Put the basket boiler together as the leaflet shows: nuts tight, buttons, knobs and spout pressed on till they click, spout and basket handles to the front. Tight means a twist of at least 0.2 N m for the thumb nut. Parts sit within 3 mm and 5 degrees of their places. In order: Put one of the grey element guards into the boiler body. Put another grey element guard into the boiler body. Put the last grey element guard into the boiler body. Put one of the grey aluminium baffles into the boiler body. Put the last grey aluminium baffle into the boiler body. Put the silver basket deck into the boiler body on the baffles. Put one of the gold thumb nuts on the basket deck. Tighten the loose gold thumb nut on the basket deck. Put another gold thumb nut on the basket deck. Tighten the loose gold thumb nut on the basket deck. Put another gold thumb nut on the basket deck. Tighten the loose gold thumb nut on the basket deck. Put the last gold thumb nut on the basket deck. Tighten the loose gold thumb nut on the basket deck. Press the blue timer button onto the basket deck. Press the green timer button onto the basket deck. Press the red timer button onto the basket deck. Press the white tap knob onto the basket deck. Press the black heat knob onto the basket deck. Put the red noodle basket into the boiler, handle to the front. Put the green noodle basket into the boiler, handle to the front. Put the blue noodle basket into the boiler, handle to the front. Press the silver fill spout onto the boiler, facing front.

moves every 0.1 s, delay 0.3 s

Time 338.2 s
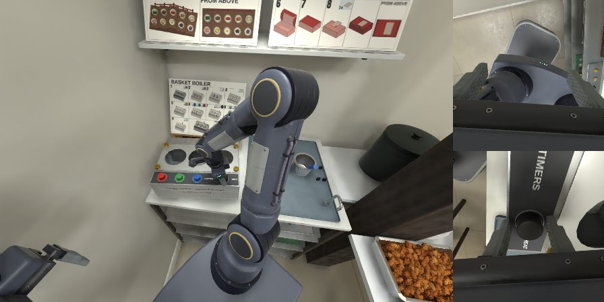C548 R497657347520598504479500598048e526540315 L424601247500600500537500593110e436543170 E453548

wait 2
R501491500
R501483500500502500500
R502481500500508501500
R503485499500514502500
R504488501500517502500
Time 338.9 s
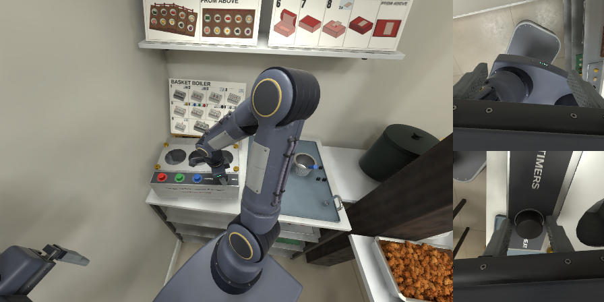C548 R497656347521598504479500598047e527540314 L424601247500600500537500593110e436543170 E453548

R505490502500519502496
R508490504500519502500
R511489506500519502500
R514488506500518502506
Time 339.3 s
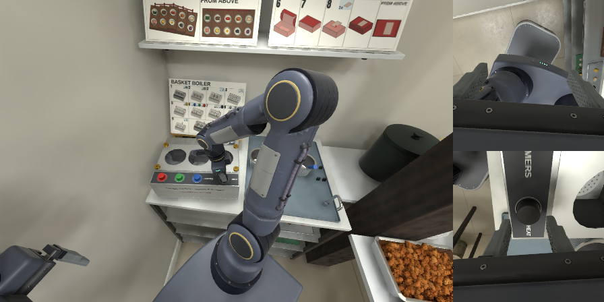C548 R498649347519598501496500600047e531539311 L424601247500600500537500593110e436543170 E453548

R516489507501518502500
R518489508501518502500
R519490510501518502500
R522491511501519501500
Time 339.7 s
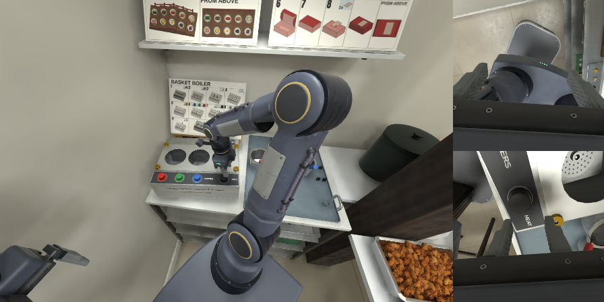C548 R502645350515599496523500597043e535538308 L424601247500600500537500593110e436543170 E453548

R524492511501518501500
R525492513501518501500
R526491515501518502500
R527492516502518501500
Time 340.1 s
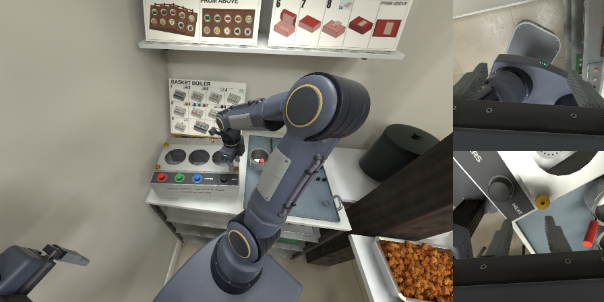C548 R510641354511599494549500587043e539538304 L424601247500600500537500593110e436543170 E453548

R526493516502518501500
R526495515502518501500
R525496514502518501500
R524497513502518501500
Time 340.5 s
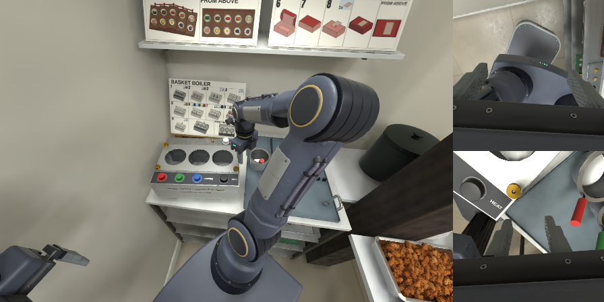C548 R521637361507599493570500571043e540538303 L424601247500600500537500593110e436543170 E453548

R522497511502519501500
R519499509502518501500
R516500508502518500500
R515502507502519500500
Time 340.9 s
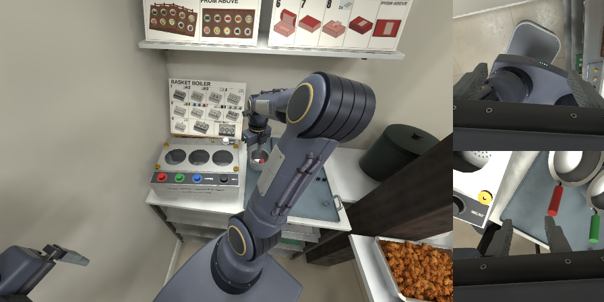C548 R531636367504600494587500550043e539538304 L424601247500600500537500593110e436543170 E453548

R512503507502518500500
R510504505502518500500
R508505504502518500500
R505507502502518500500
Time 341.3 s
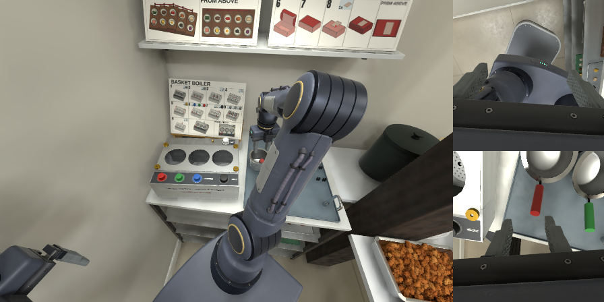C548 R538636371502600496596500528043e538538306 L424601247500600500537500593110e436543170 E453548

R503509501502517500500
R502513501502512500500
R501515501
R500510500
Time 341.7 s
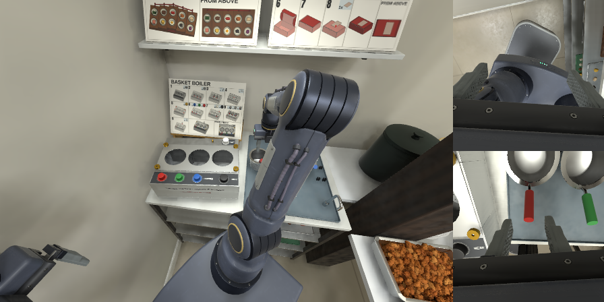C548 R542639373500600498600500498043e536539308 L424601247500600500537500593110e436543170 E453548

R499503500500500500500
hold
R500499499
R500501499
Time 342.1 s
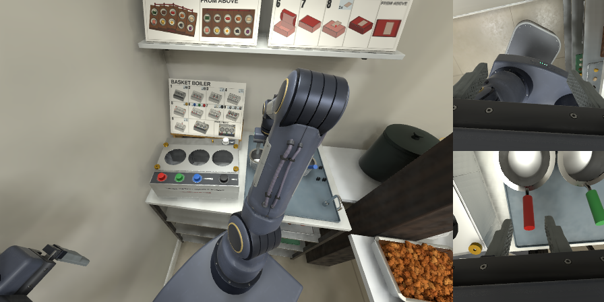C548 R542644374500600500599500488043e535540311 L424601247500600500537500593110e436543170 E453548

R499510499
R499522500
R500530500
R501531500
R500525498
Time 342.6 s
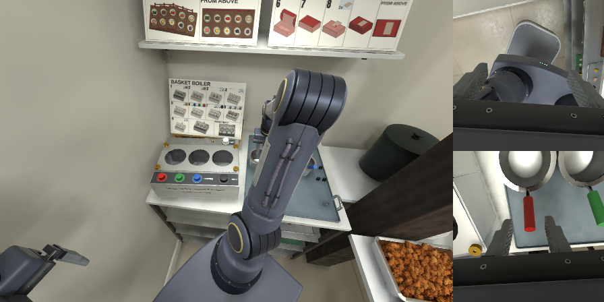C548 R542646374500600500599500487043e534540312 L424601247500600500537500593110e436543170 E453548

R500519497
R500509498
hold
hold
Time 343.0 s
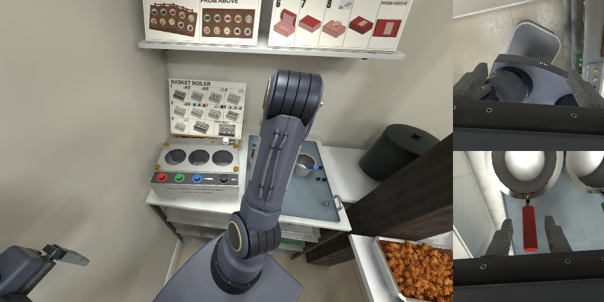C548 R542658374500600499599500488043e531543321 L424601247500600500537500593110e436543169 E453548

R500499499501500500460
R500499499500500500460
R500499499500500500460
hold
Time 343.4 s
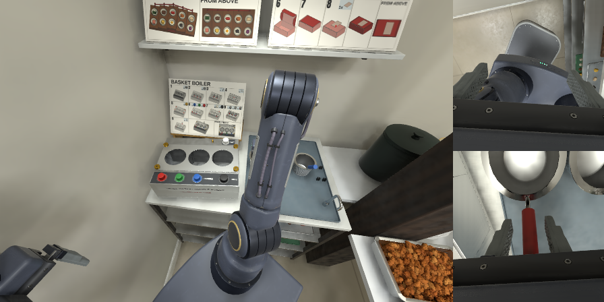C548 R542661374500600500599500488043e531544323 L424601247500600500537500593110e436543170 E453548

hold
R500499499500500500469
hold
hold
